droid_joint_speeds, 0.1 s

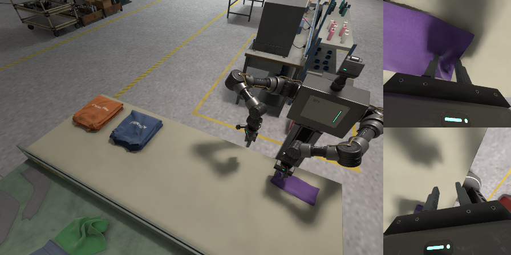R joints 114 49 -123 128 -69 3 41, 417 -327 972, 0 0 -100, -83 -56 0, 40. L joints 89 -12 -117 85 -63 2 7, 445 -57 838, 0 0 -100, -1 -100 0, 39. Torso joints 760. Base. Camera 1361 -170 2016, -59 -38 -72, -55 83 2

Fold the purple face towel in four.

[0.00, 0.01, 0.00, 0.00, 0.00, 0.00, -0.01, 0.63, 0.00, -0.18, -0.08, -0.20, -0.15, 0.12, -0.02, 0.65, 0.000, 0.000, 0.000, 0.00]
